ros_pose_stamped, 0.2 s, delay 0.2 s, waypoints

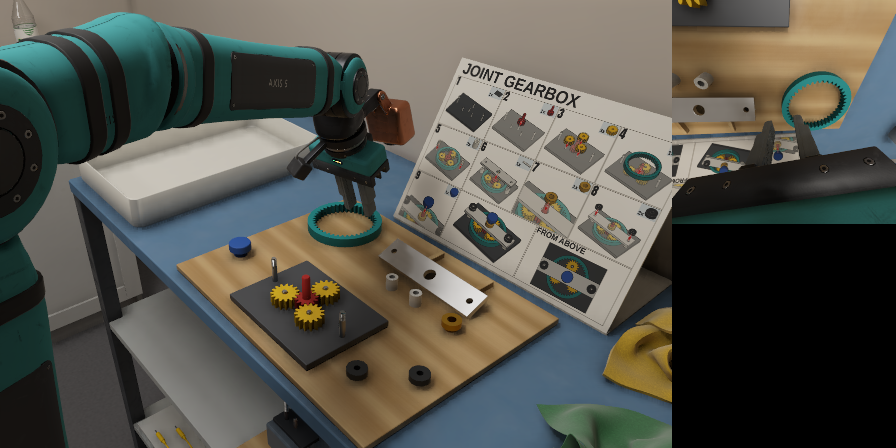R 712 83 95, 30 -2 -95, 5 100 0, 27. Camera -35 -408 591, 70 50 -51, 58 -81 -1
pose: {position: {x: 0.7118, y: 0.0826, z: 0.0945}, orientation: {x: 0.025, y: 0.988, z: -0.006, w: 0.153}}
gripper: {position: 0.0274}

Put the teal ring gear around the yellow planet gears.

pose: {position: {x: 0.7522, y: 0.0820, z: 0.0679}, orientation: {x: -0.066, y: 0.985, z: 0.010, w: 0.161}}
